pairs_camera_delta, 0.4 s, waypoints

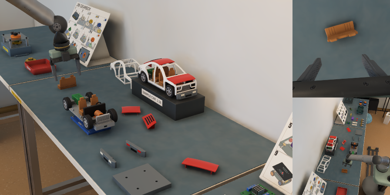R -343 -98 1727, 9 91 41, 90 -26 36, 94. Base. Camera 671, 0 -92 -39

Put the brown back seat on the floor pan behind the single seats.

position x=-17 y=-16 z=+55 rotation rx=-1.7 ry=-11.1 rz=+1.0
